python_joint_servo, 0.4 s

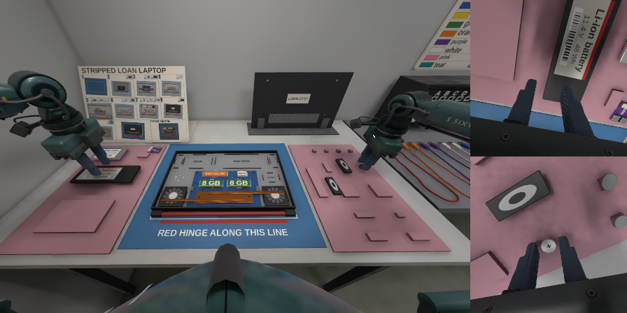R joints 102 66 -107 79 -84 84 -61, 487 -465 28, 0 0 -100, 96 -29 0, 27. L joints 119 66 -116 101 -79 89 -61, 444 365 90, 0 0 -100, 100 -4 0, 33. Torso joints 248. Base. Head -2 41. Camera 113 -3 402, 75 -3 -66, -4 -100 0
right.servo_j([1.775, 1.158, -1.875, 1.380, -1.471, 1.471, -1.070])
right.gripper.move(0.027)
left.servo_j([2.077, 1.156, -2.028, 1.756, -1.373, 1.545, -1.057])
left.gripper.move(0.033)
torso.move(0.248)
base.move(0.000, 0.000, 0.000)
head.move(-0.041, 0.719)

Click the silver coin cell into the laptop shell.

right.servo_j([1.768, 1.161, -1.876, 1.382, -1.474, 1.460, -1.070])
